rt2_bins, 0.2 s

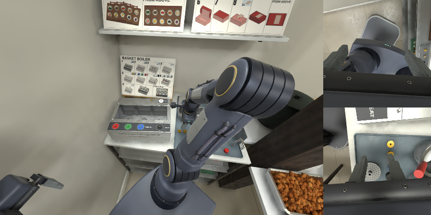R 199 -430 184, 9 8 -99, 67 -75 0, 38. L 250 157 381, 0 0 -100, 34 -94 0, 110. Base. Head -47 48. Camera 24 -58 764, 46 -49 -74, -73 -68 0

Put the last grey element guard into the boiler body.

0 94 114 125 126 129 128 167 128 128 128 128 128 128 0 128 128 128 128 128
